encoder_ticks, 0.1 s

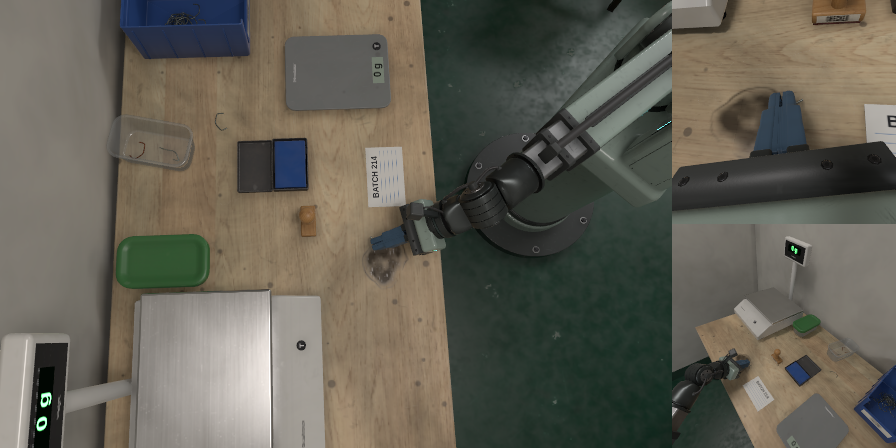R joints -80 95 28 32 -25 -48 -149, 239 696 21, 43 67 -60, 84 -54 0, 1. Camera 185 893 1035, 14 -16 -98, -73 -68 1
1136,3133,28,32,1768,1506,358,1

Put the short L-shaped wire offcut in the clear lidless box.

1144,3156,34,37,1778,1486,343,0
